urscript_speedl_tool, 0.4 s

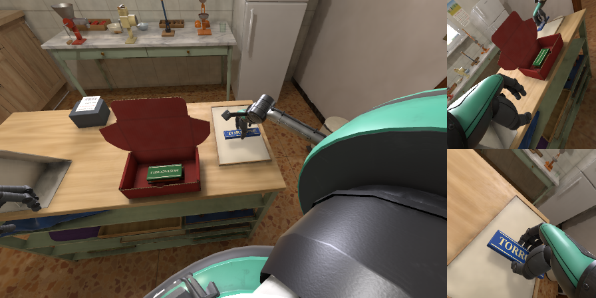R 85 498 512, 0 100 1, -19 -1 98, 35, tips 16 21 124, 21 71 125, 4 71 126, -13 71 121, -28 68 109. L -437 393 128, 6 99 12, -45 14 -88, 36, tips 15 -22 124, 24 -72 126, 6 -72 125, -10 -40 66, -21 -39 60. Base. Head -35 48. Camera 1390, 2 77 64, 100 -2 0

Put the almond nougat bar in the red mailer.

speedl(in_tool([-0.001, -0.002, -0.008, 0.02, 0.00, 0.00]), a=5) # right
rq_move(200) # right
set_thumb([0.000, 0.000, 0.000]) # right
set_index([0.000, 0.000, 0.000]) # right
set_middle([0.000, 0.000, 0.000]) # right
set_ring([0.000, 0.000, 0.000]) # right
set_little([0.000, 0.000, 0.000]) # right
speedl(in_tool([0.000, 0.000, 0.000, 0.00, 0.00, 0.00]), a=5) # left
rq_move(158) # left
set_thumb([0.000, 0.000, 0.000]) # left
set_index([0.000, 0.000, 0.000]) # left
set_middle([0.000, 0.000, 0.000]) # left
set_ring([0.000, 0.000, 0.000]) # left
set_little([0.000, 0.000, 0.000]) # left
set_base([0.000, 0.000, 0.000])
set_head([0.00, 0.00])
